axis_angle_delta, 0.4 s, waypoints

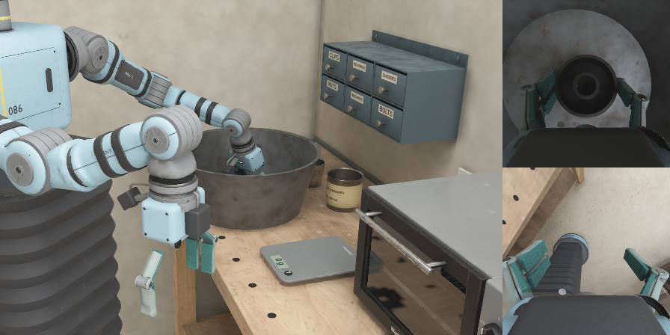R 553 -211 246, 0 0 -100, 0 -100 0, 120. L 289 604 45, 11 33 -94, 95 -31 0, 95. Camera 963 -824 702, -41 84 -35, 90 44 1

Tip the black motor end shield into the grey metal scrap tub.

right position: 0.0 -0.1 0.0; gripper: 12.0
left position: 0.1 -0.1 -0.4; rotation: 0.87 -0.41 -0.26 0.1; gripper: 8.5
